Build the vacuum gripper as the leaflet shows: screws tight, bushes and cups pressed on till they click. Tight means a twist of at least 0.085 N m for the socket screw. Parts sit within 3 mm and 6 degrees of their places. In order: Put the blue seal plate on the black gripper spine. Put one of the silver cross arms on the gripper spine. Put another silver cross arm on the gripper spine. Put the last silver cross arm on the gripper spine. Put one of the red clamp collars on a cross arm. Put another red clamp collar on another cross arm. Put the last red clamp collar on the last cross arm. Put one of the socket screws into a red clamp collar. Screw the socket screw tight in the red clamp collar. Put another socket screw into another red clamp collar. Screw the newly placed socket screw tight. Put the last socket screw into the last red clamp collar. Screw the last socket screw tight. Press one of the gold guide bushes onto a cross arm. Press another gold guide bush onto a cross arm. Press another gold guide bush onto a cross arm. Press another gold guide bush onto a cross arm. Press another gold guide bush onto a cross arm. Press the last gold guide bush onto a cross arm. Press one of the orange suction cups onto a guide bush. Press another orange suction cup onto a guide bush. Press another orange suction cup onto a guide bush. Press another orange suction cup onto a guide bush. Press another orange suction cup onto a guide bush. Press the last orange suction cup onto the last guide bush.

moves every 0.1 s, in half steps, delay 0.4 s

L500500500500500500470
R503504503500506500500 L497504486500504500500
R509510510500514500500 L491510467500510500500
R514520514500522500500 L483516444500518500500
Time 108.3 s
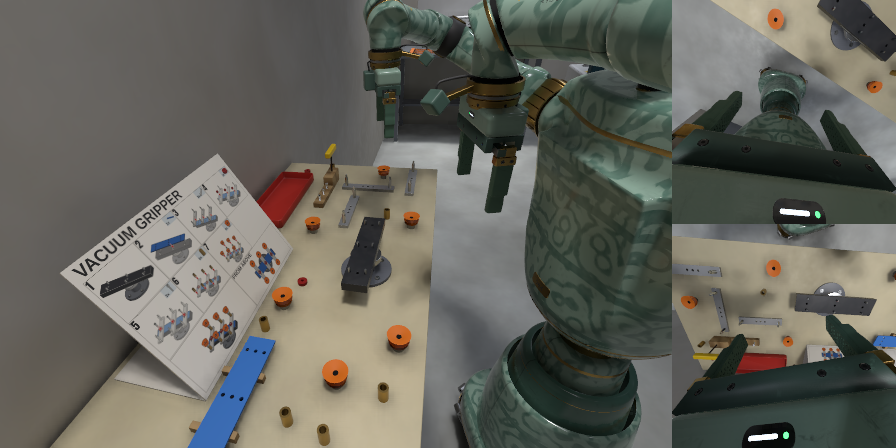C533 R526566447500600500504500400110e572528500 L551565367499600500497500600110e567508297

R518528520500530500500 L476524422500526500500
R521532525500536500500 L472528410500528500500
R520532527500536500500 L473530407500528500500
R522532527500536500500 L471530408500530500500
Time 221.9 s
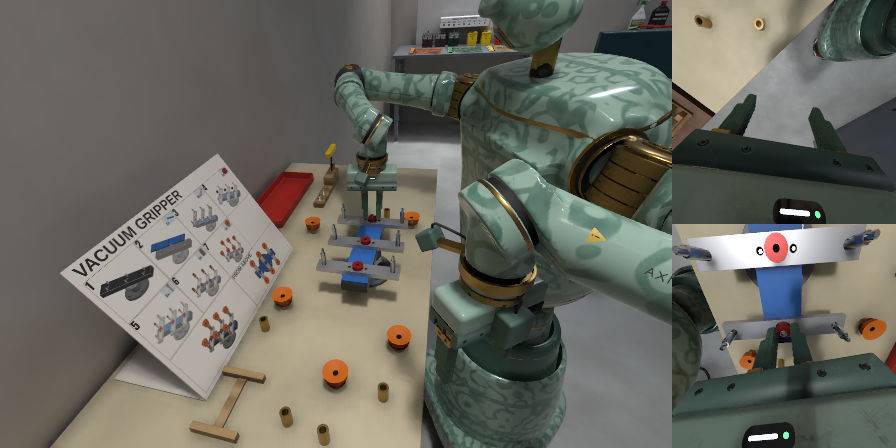C533 R517615431499600500400499500019e510552502 L538596314499600500593501538074e598555277

R500498500502396501500
R500498500500396500500
R500500500500396500500
R501500503502396501500
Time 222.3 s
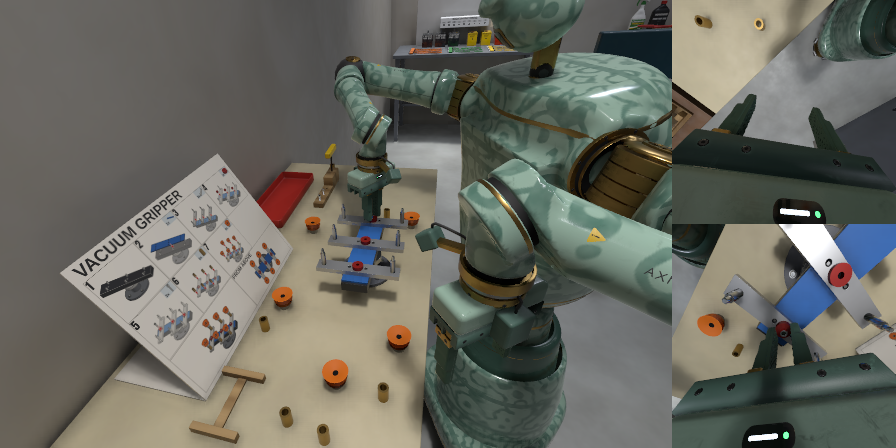C533 R517615431500600500431500427019e510547502 L538596314499600500593501538074e598555277

R502498501502396501500
R500498500502396501500
R500498500502396501500
R502500501501402498500
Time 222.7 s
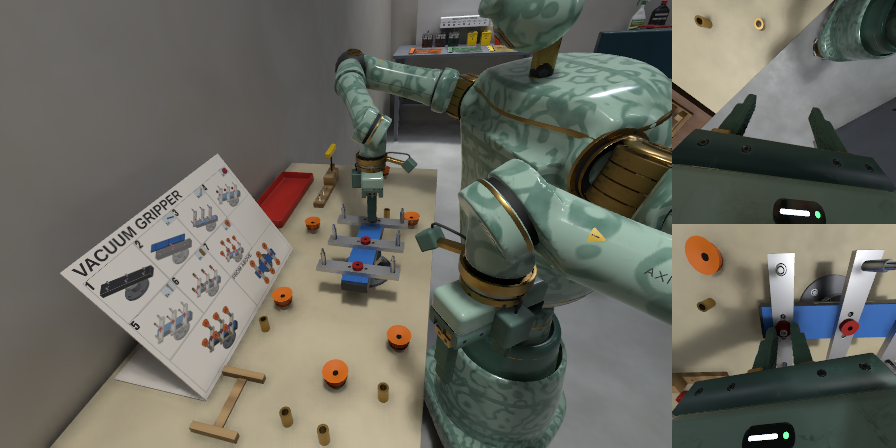C533 R517615431500600499505500400019e511542501 L538596314499600500593501538074e598555277

R502500501501440498500
R500498500500480500500
R500498500
hold
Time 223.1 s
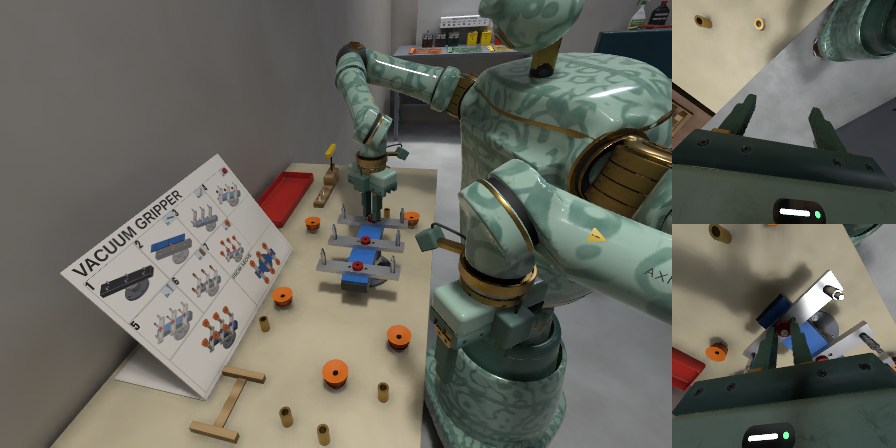C533 R517615431499600500575500434019e512538500 L538596314499600500593501538074e598555277

R502500501500502500481
hold
hold
hold
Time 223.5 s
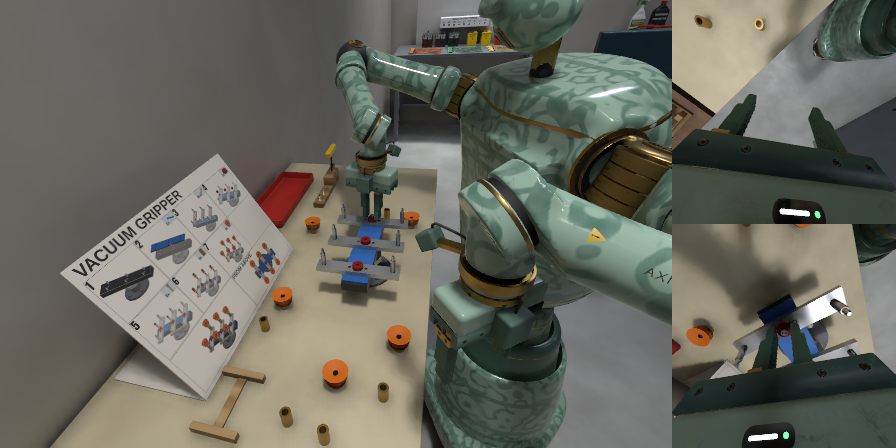C533 R517615431500600500586500449019e512537500 L538596314499600500593501538074e598555277

R500500500500506500500
R500500500500546500500
R500500500500588500500
R500500500500604500500
R500500500500606500500
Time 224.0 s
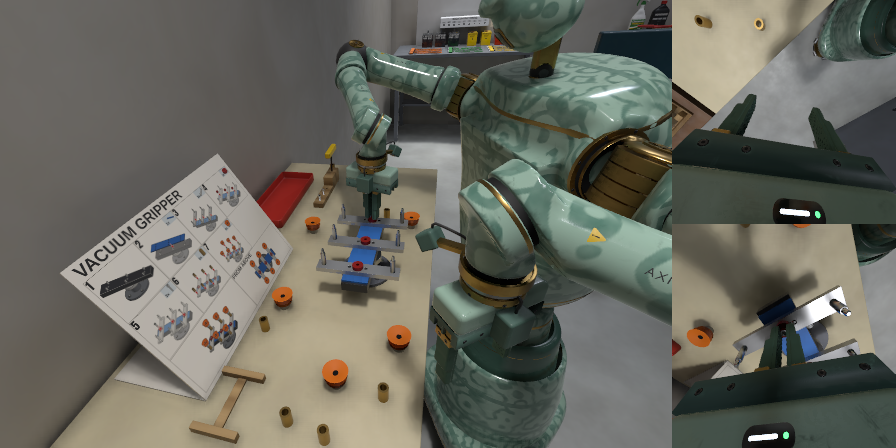C533 R517615431500600500585500448008e512537500 L538596314499600500593501538074e598555277

R500500500497606501500
R500500500497606501500
R500500500498606499500
R500500500498608499500
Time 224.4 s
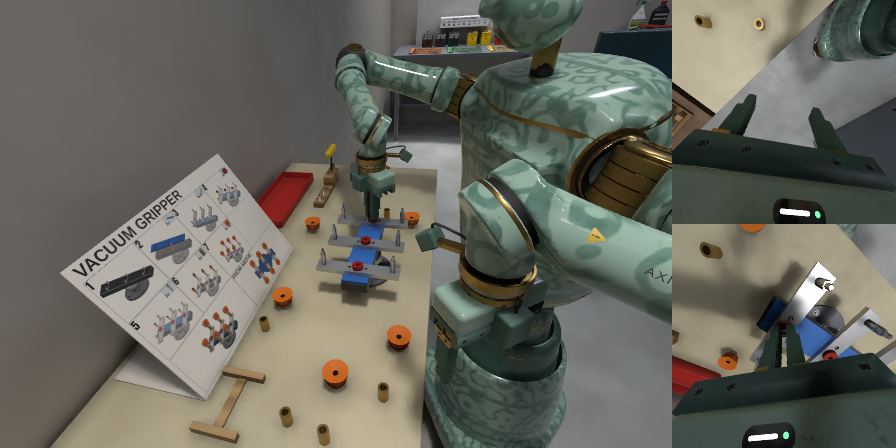C533 R517615431500600500545500411008e511540500 L538596314499600500593501538074e598555277

R500500500498608499500
R500500500497606501500
R500500500499606502500
R500500500500608500500
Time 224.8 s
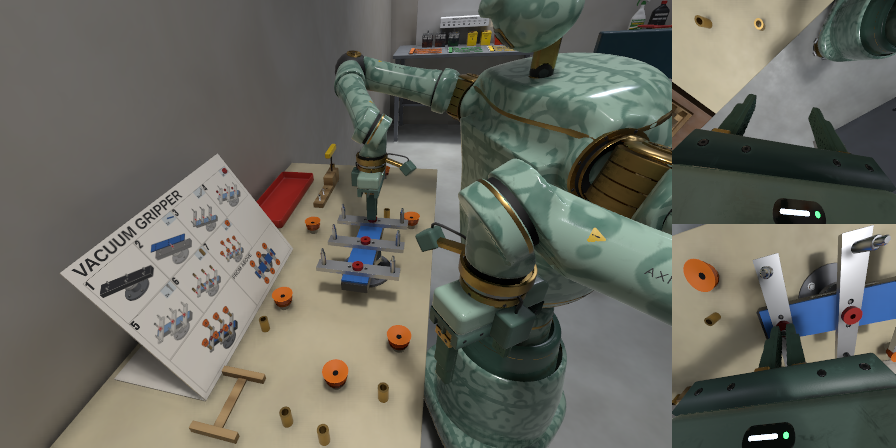C533 R517615431500600500466500406008e511544502 L538596314499600500593501538074e598555277

R500500500498608499500
R500500500497606501500
R500500500499606502500
R498500499500608500500
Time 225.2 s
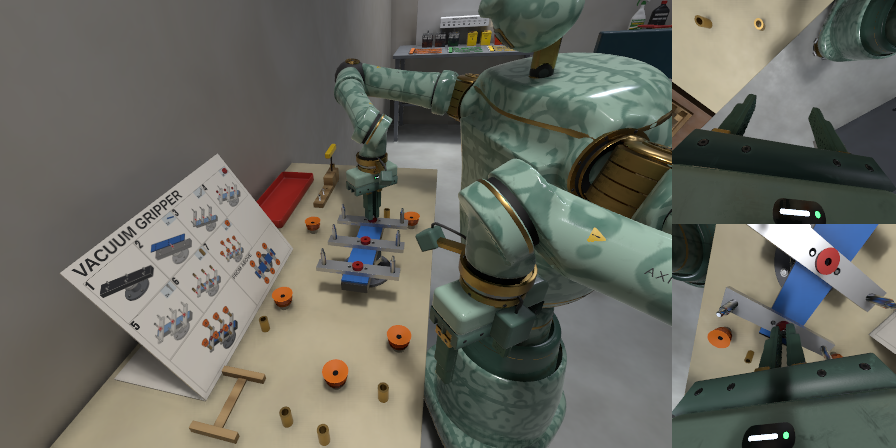C533 R517615431500600500408500462008e510549502 L538596314499600500593501538074e598555277

R498500499498606499500
R498500499497606501500
R498500499499608502500
R498500499500608500500
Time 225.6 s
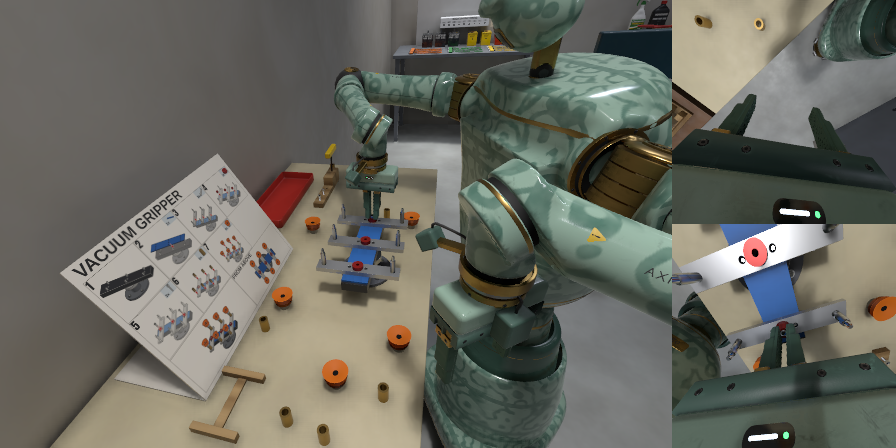C533 R517615431500600500409500542008e510554503 L538596314499600500593501538074e598555277

R498500499500606500500
R498500499499606502500
R498500499499608502500
R498500499497606501500
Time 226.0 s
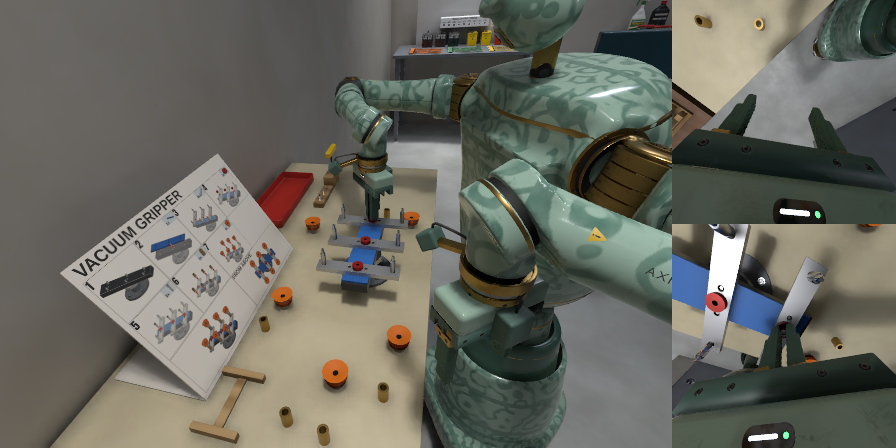C533 R517615431500600500470500595008e510560503 L538596314499600500593501538074e598555277

R498500499497606501500
R498500499497606501500
R500500500499606502500
R500500500499608502500
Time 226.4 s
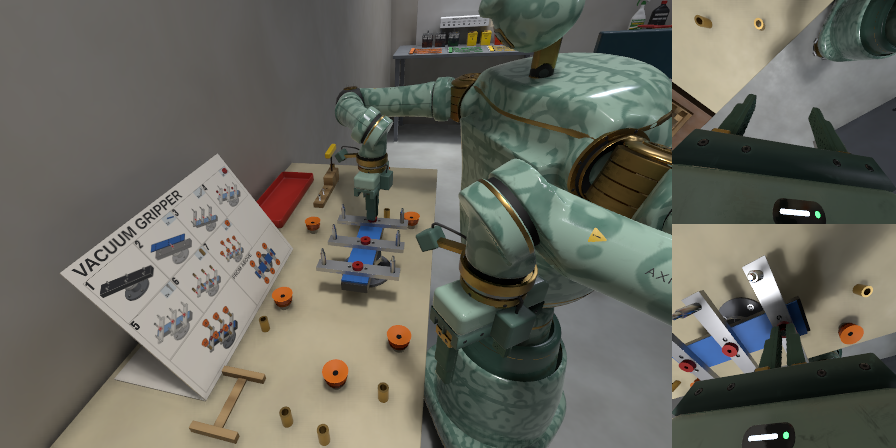C533 R517615431500600500550500587008e510567503 L538596314499600500593501538074e598555277

R500502500497608501500
R500502500497598501500
R500502500498560499500
R500500500500520500500
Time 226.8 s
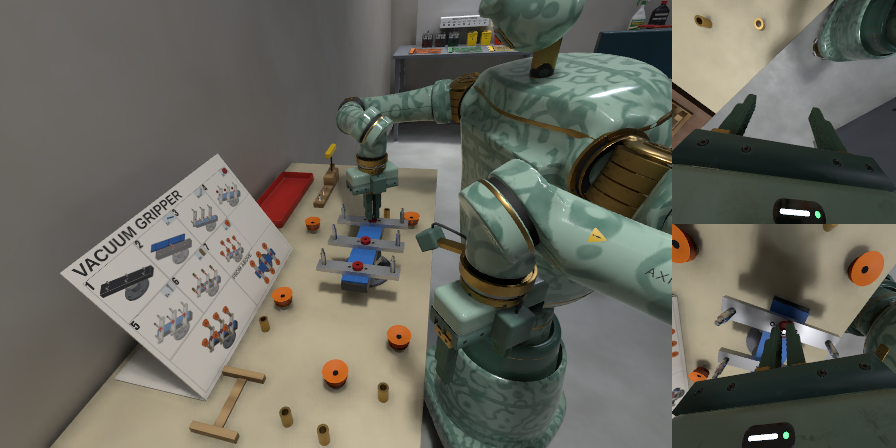C533 R517615431500600500597500522008e510574502 L538596314499600500593501538074e598555277

hold
R500500500500500500500
hold
R500500500500498500511
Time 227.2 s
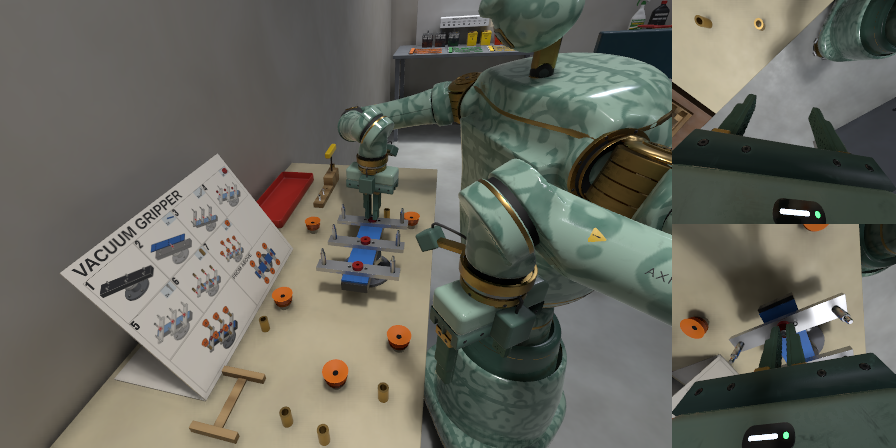C533 R517615431500600500590500456008e511579501 L538596314499600500593501538074e598555277

hold
hold
hold
R502500501500498500500
R502500501500486500500
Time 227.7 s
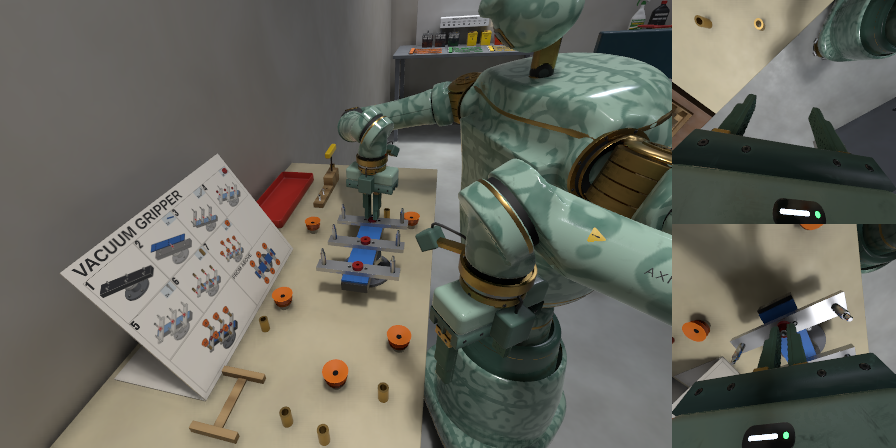C533 R517615431500600500589500455019e511579500 L538596314499600500593501538074e598555277

R500498500500466500500
R499498502500436500500
R499498502500408500500
R502500501502396501500
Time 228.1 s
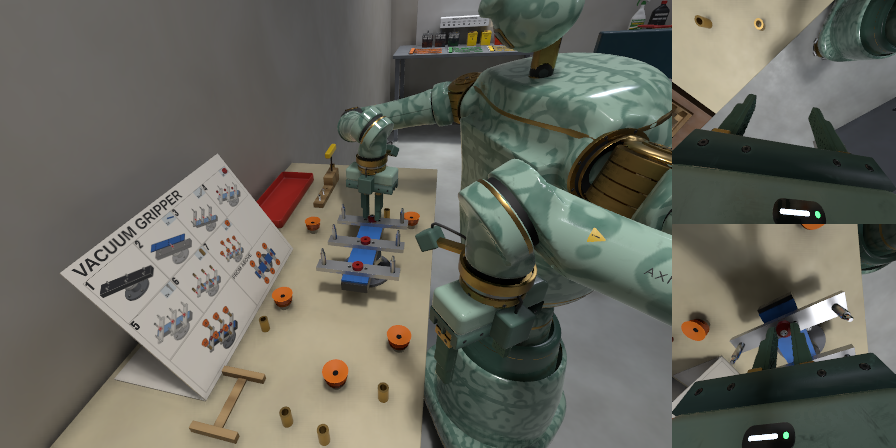C533 R517615431500600500590500457019e511579500 L538596314499600500593501538074e598555277

R502500501502396501500
R502498501500396500500
R500498500501396498500
R500498500502396501500
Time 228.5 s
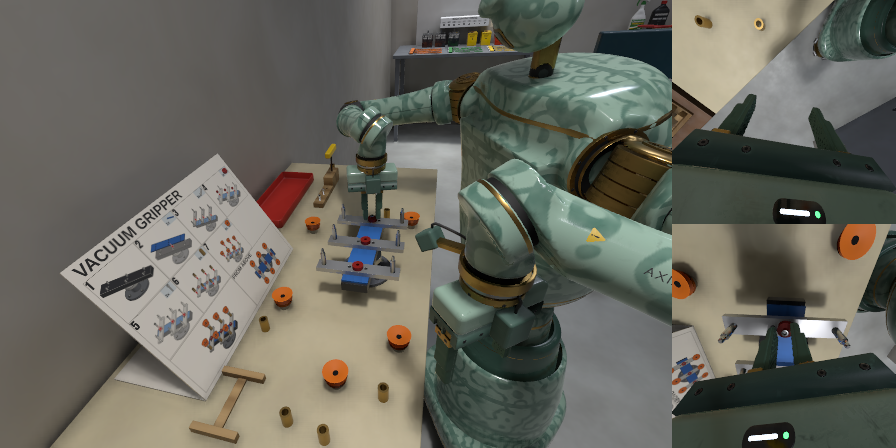C533 R517615431500600500599500512019e511575502 L538596314499600500593501538074e598555277

R500498500500396500500
R500498500500396500500
R500500500500396500500
R502500501500396500500
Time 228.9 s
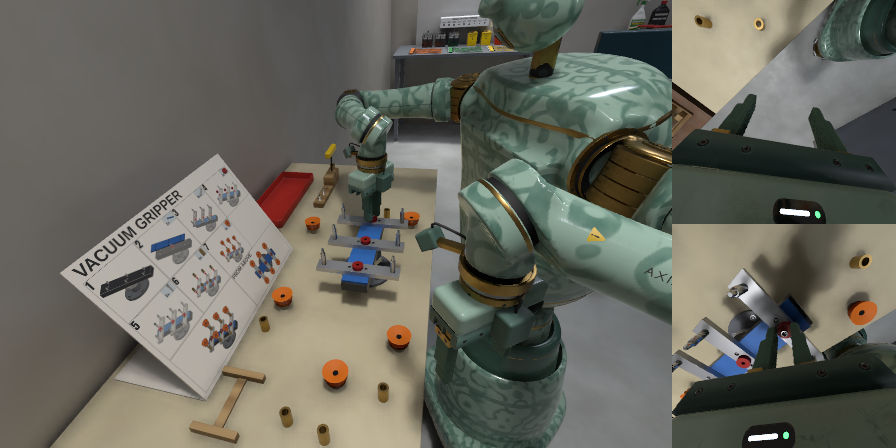C533 R517615431500600500560500580019e510568503 L538596314499600499593501538074e598555277

R502498501502396501500
R502498501502396501500
R500498500500396500500
R500500500500396500500
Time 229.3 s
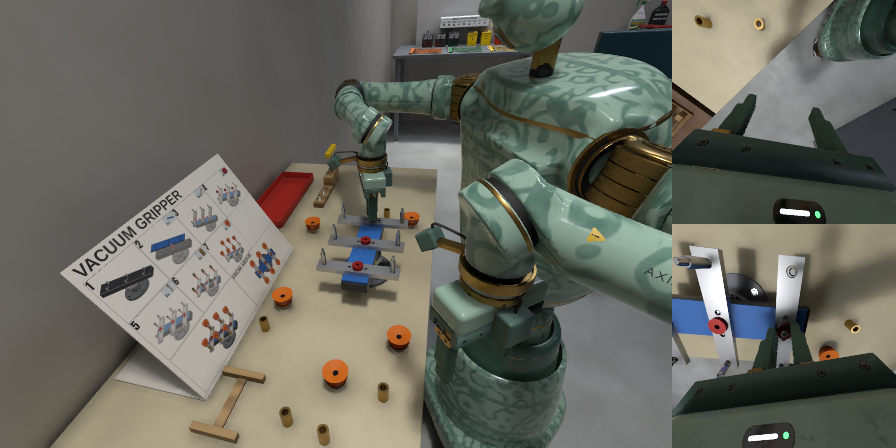C533 R517615431500600500484500599019e510561503 L538596314499600500593501538074e598555277

R500500500500396500500
R502498501500396500500
R502498501502396501500
R500498500502396501500
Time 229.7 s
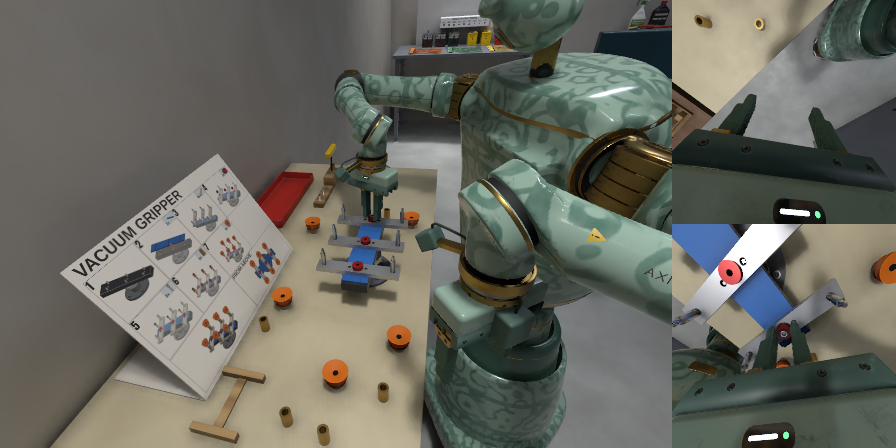C533 R517615431499600500418500557019e510555503 L538596314499600500593501538074e598555277

R500500500500394500500
R501500503501396498500
R499498502502396501500
R500498500502396501500
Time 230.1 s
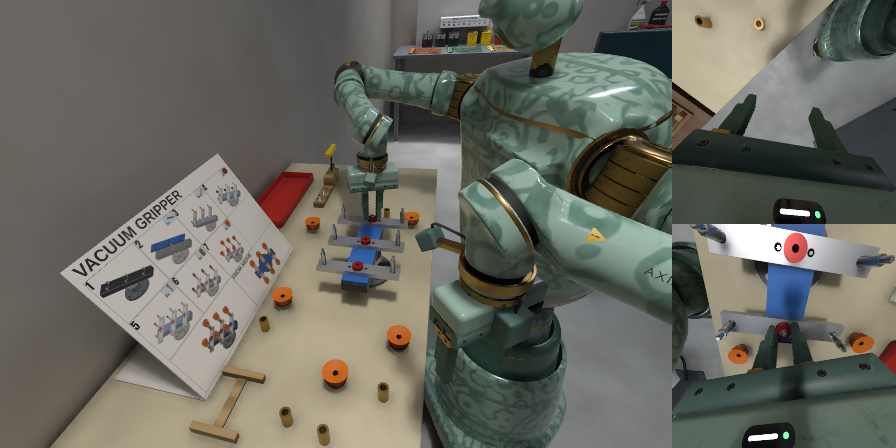C533 R517615431499600500402499479019e510550502 L538596314499600499593501538074e598555277

R503500499503396499500
R500498500500396500500
R500498500500396500500
R502500501500394500500
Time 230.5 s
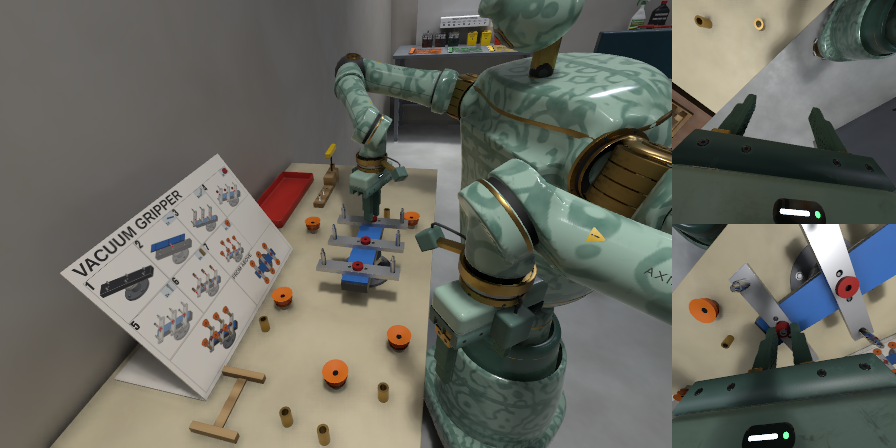C533 R517615431499600500447499415019e511545502 L538596314499600499593501538074e598555277

R502500501502394501500
R500498500502396501500
R500498500502404501500
R500498500500440500500
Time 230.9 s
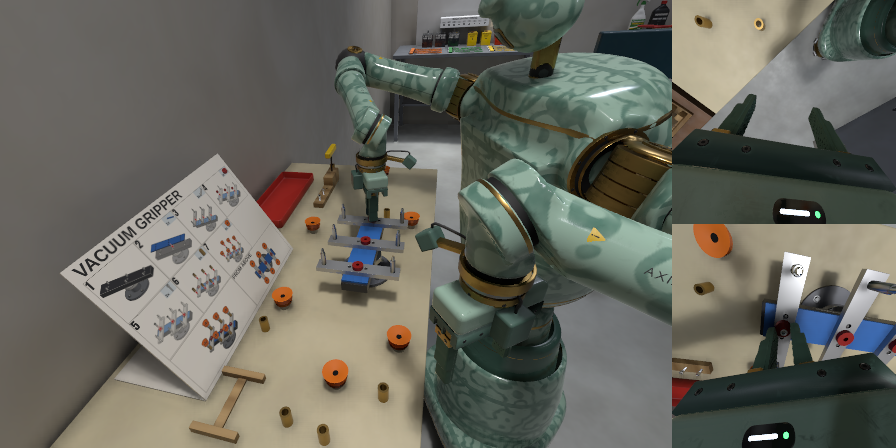C533 R517615431500600500525500403019e511541501 L538596314499600499593501538074e598555277

hold
R500500500500498500500
hold
R502500501500500500481
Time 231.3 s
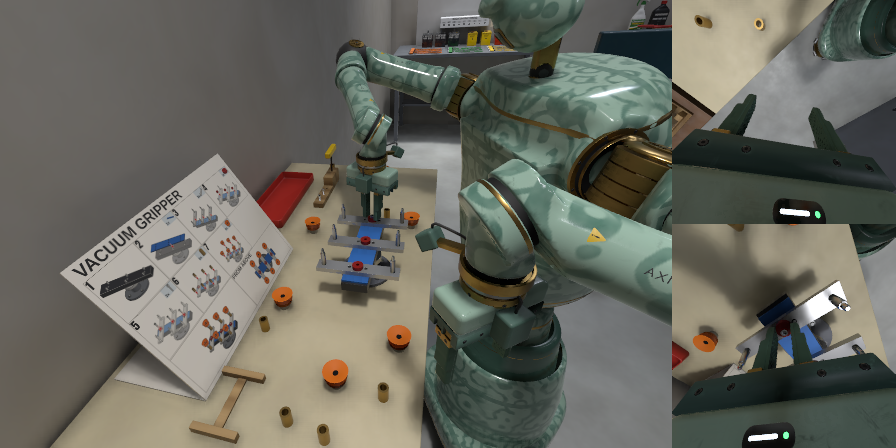C533 R517615431499600500584500445019e512537500 L538596314499600500593501538074e598555277

hold
hold
hold
R499498502500508500500
R499498502500546500500
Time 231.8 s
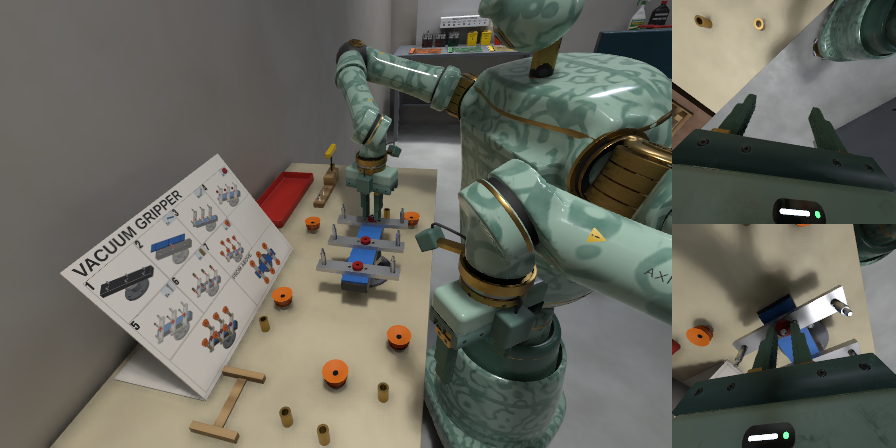C533 R517615431500600500586500449019e512537500 L538596314499600500593501538074e598555277

R499498502500588500500
R500498500500604500500
R500498500498606499500
R500498500498608499500
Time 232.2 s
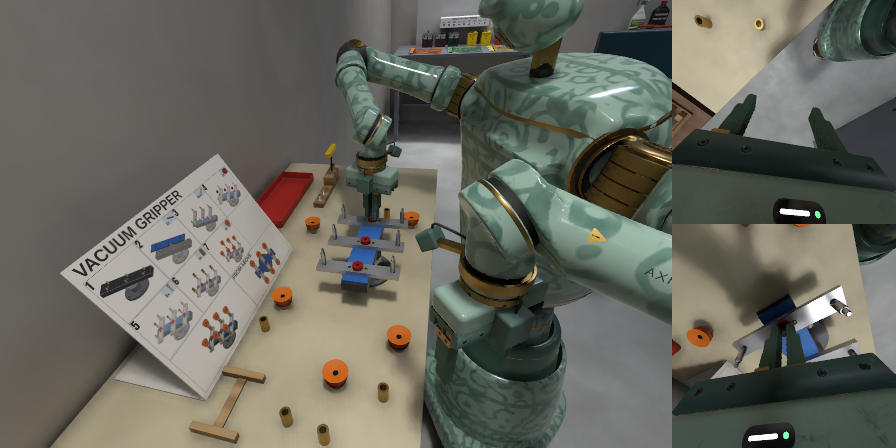C533 R517615431500600499585500447008e512537500 L538596314499600500593501538074e598555277

R500498500498608499500
R500498500500606500500
R500500500499606502500
R500500500497608501500
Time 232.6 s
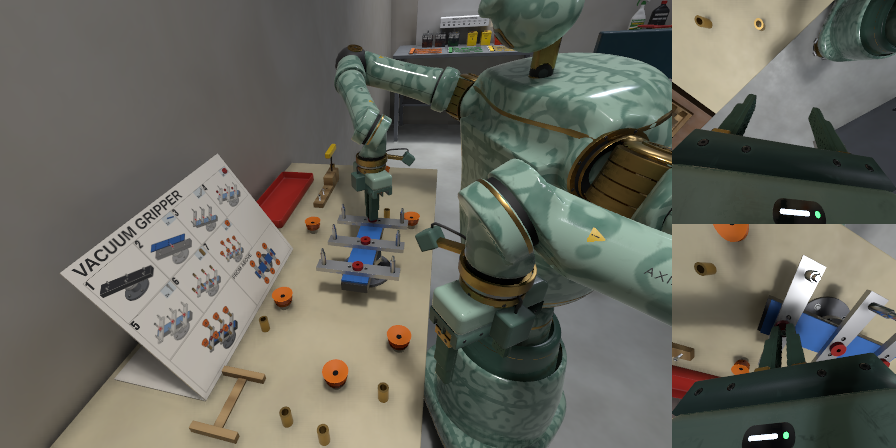C533 R517615431500600500527500404008e511540501 L538596314499600500593501538074e598555277

R500500500497608501500
R500500500497606501500
R500500500497606501500
R500500500500608500500
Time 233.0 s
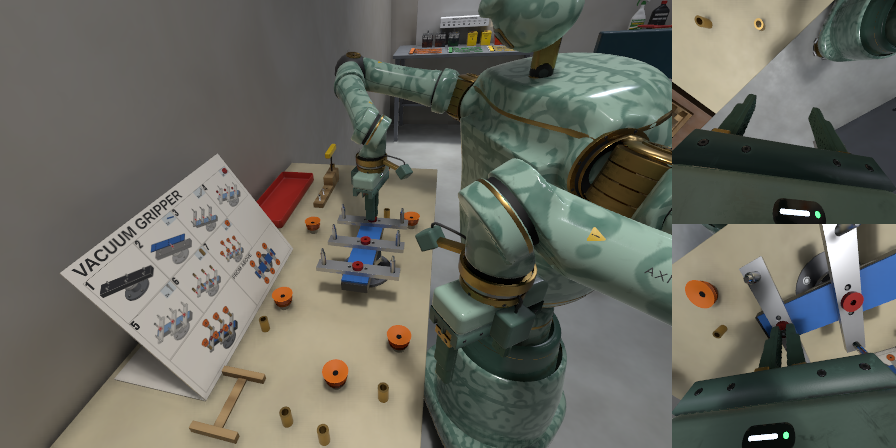C533 R517615431500600500447500415008e510545501 L538596314499600500593501538074e598555277

R501500498500608500500
R499500497497606501500
R498500499497606501500
R498500499499608502500
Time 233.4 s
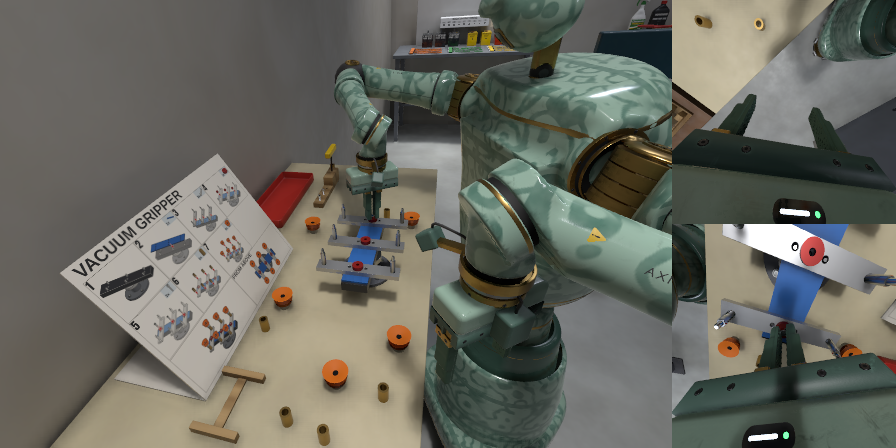C533 R517615431500600500402500481008e510550503 L538596314499600500593501538074e598555277

R498500499499608502500
R498500499499606502500
R498500499499606502500
R498500499499608502500
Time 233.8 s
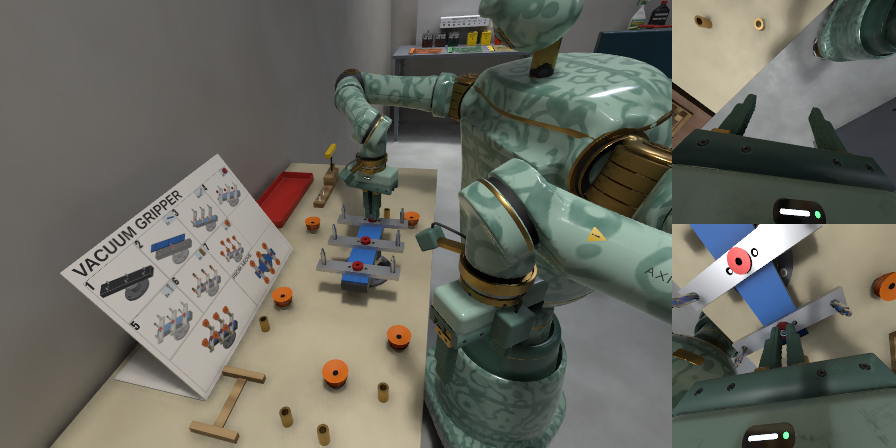C533 R517615431500600500420500560008e510556503 L538596314499600500593501538074e598555277

R498500499499608502500
R498500499499608502500
R497500501499608502500
R498500499497608501500
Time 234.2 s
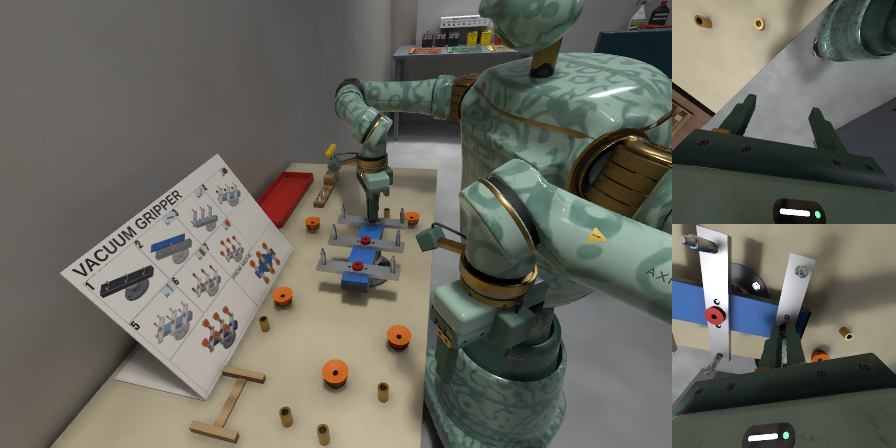C533 R517615431500600500490500599008e510561503 L538596314499600500593501538074e598555277

R498500499497608501500
R500500500500608500500
R501502498500606500500
R501502498499606502500
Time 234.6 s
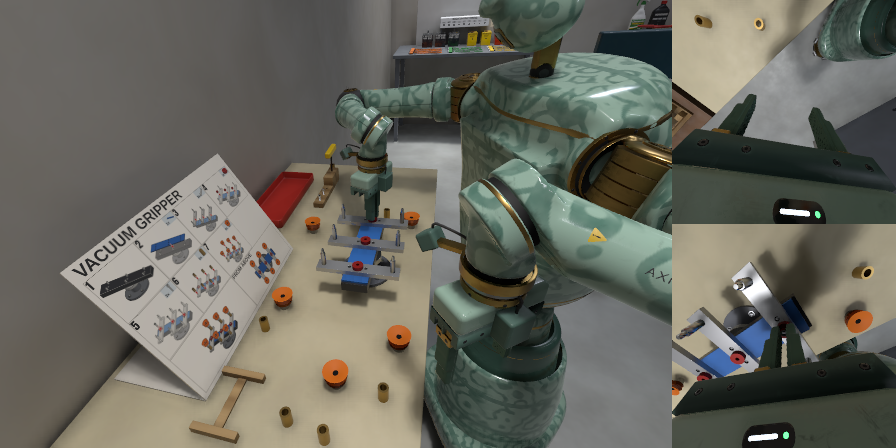C533 R517615431500600500566500575008e510568503 L538596314499600500593501538074e598555277

R499502497497600501500
R498502499498562499500
R500502500500522500500
hold
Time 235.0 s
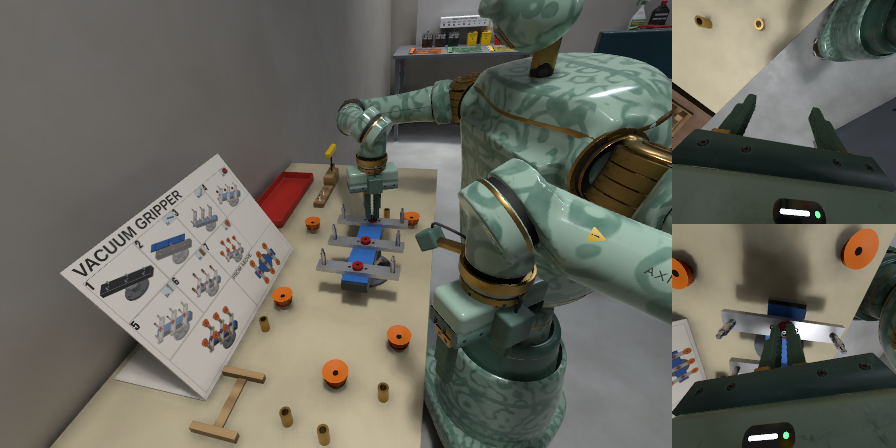C533 R517615431500600500600500502008e510575502 L538596314499600500593501538074e598555277

hold
R500502500500500500510
hold
hold
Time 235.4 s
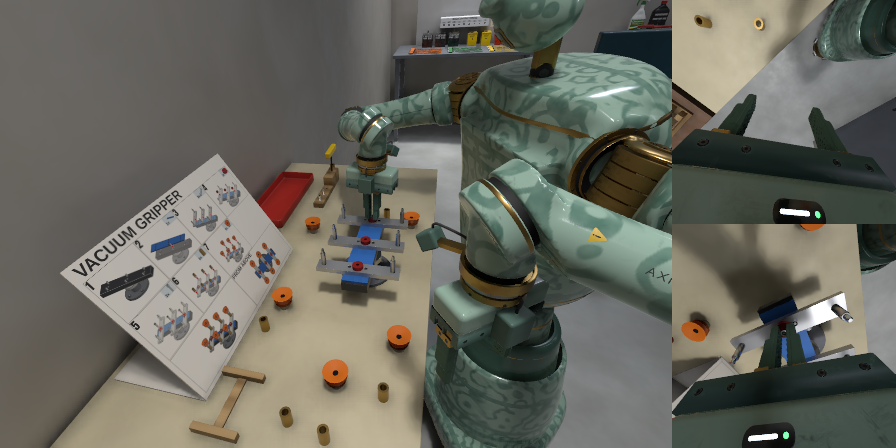C533 R517615431500600500589500455009e511579501 L538596314499600500593501538074e598555277

R500502500500498500500
R500502500500496500500
R502502501500484500500
R502502501500466500500
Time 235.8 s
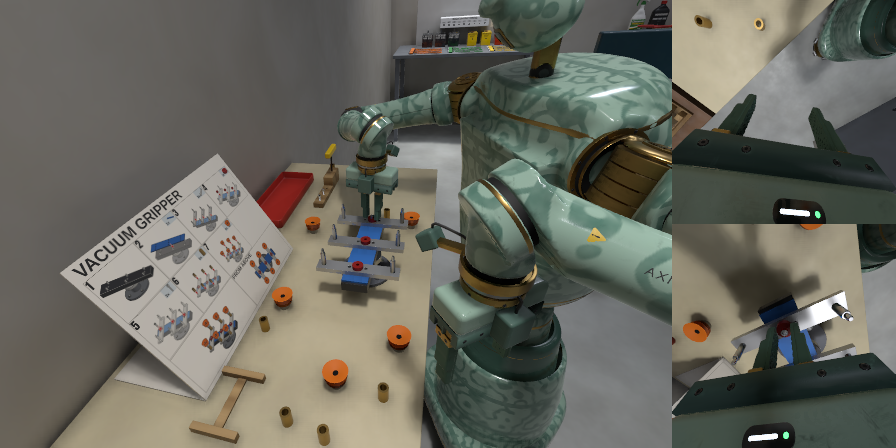C533 R517615431500600500589500455019e511579501 L538596314499600500593501538074e598555277

R502502501500444500500
R502502501502428501500
R501502503502424501500
R501502503500428500500
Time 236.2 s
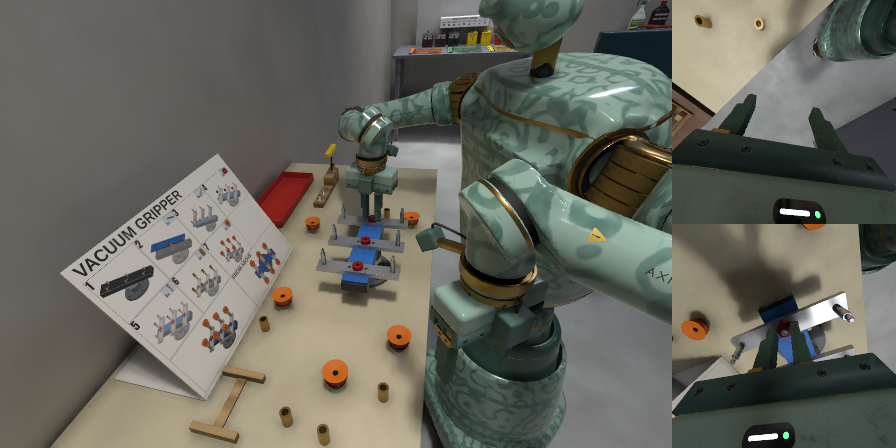C533 R517615431500600500591500459019e511579501 L538596314499600500593501538074e598555277

R501502503500456500500
R501502503500486500500
hold
hold
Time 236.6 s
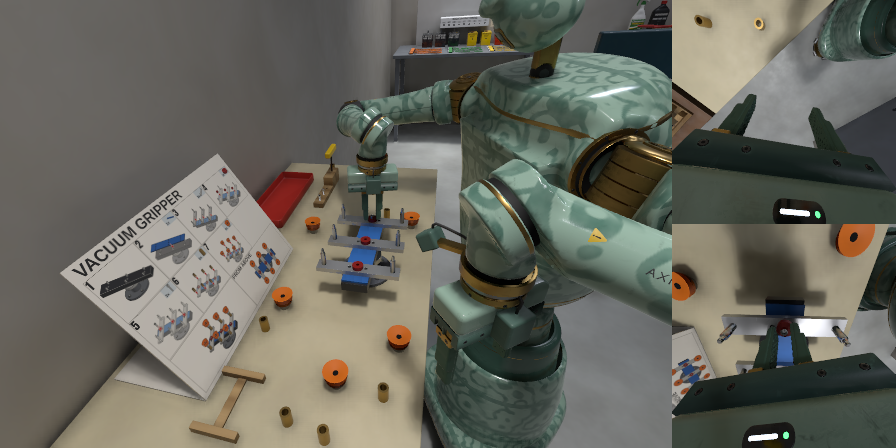C533 R517615430499600500600501507019e510574502 L538596314499600500593501538074e598555277

R499502502500500500481
hold
hold
hold
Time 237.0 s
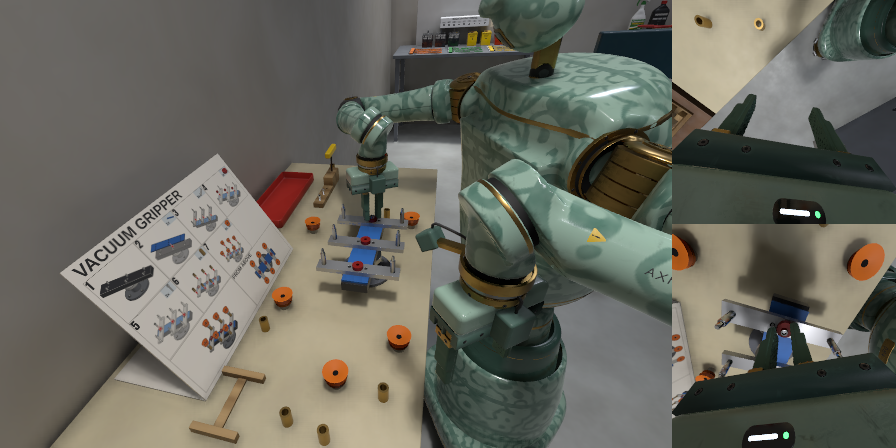C533 R517615431500600499596501526019e510573502 L538596314499600500593501538074e598555277

R500502500502506501500
R500502500500540500500
R500502500500578500500
R500502500499594502500
R500502500499590502500
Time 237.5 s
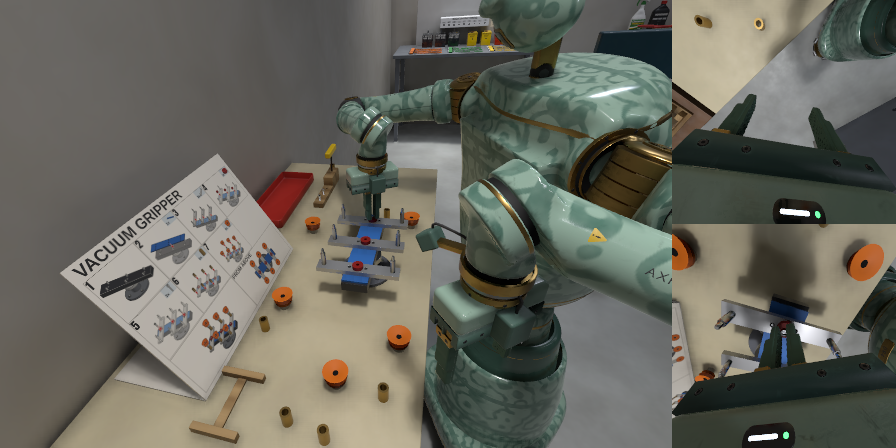C533 R517615431500600499596500527008e510573502 L538596314499600500593501538074e598555277

R498502499498558499500
hold
hold
R498502499499502502510
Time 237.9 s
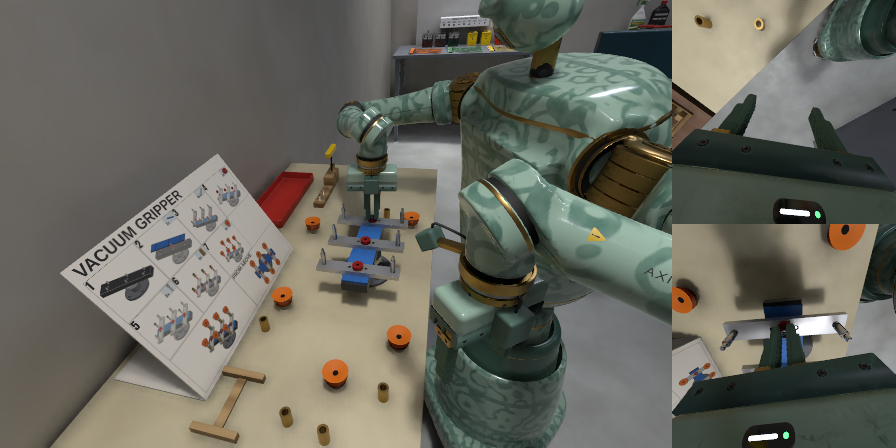C533 R517615431500600500598500479008e511576501 L538596314499600500593501538074e598555277

hold
hold
hold
R501502498500498500500
